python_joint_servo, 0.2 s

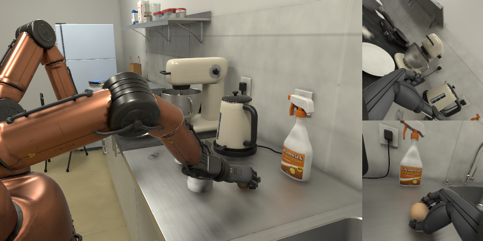R joints 2 64 10 84 28 -36 0, 706 -61 23, 51 45 -73, 78 -61 17, 35, tips 13 14 104, 18 62 105, 3 62 105, -10 56 102. L joints 45 23 0 139 -45 -78 99, 446 348 193, 81 -56 17, -59 -78 23, 81, tips 13 10 103, 18 -89 104, 3 -89 105, -11 -90 102. Torso joints 105. Camera 241 -727 456, 34 89 -29, 93 -36 -1
right.servo_j([0.029, 1.124, 0.181, 1.465, 0.497, -0.633, 0.005])
right.gripper.move(0.035)
right.move_thumb(0.013, 0.014, 0.104)
right.move_index(0.018, 0.062, 0.105)
right.move_middle(0.003, 0.062, 0.105)
right.move_ring(-0.010, 0.056, 0.102)
left.servo_j([0.785, 0.407, -0.005, 2.421, -0.793, -1.357, 1.735])
left.gripper.move(0.081)
left.move_thumb(0.013, 0.010, 0.103)
left.move_index(0.018, -0.089, 0.104)
left.move_middle(0.003, -0.089, 0.105)
left.move_ring(-0.011, -0.090, 0.102)
torso.move(0.105)

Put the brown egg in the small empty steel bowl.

right.servo_j([0.018, 1.101, 0.177, 1.478, 0.518, -0.629, -0.005])
right.gripper.move(0.019)
right.move_thumb(0.014, 0.026, 0.103)
right.move_index(0.017, 0.054, 0.103)
right.move_middle(0.003, 0.056, 0.104)
right.move_ring(-0.010, 0.055, 0.102)
left.servo_j([0.786, 0.407, -0.005, 2.422, -0.794, -1.358, 1.735])
